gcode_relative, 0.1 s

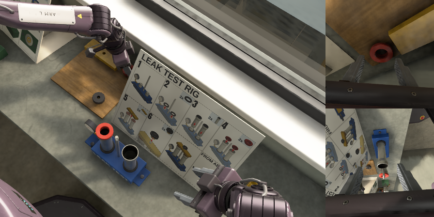R 399 -281 266, 1 59 -81, -100 2 0, 64. L 662 136 58, 22 -18 -96, 62 78 -1, 57. Base. Camera 196 -275 970, 40 21 -89, 61 -79 10

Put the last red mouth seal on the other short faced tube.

T2 G91 G1 X-0.6 Y0.1 Z-0.4 A-0.5 B-0.3 C-2.9 S56.7
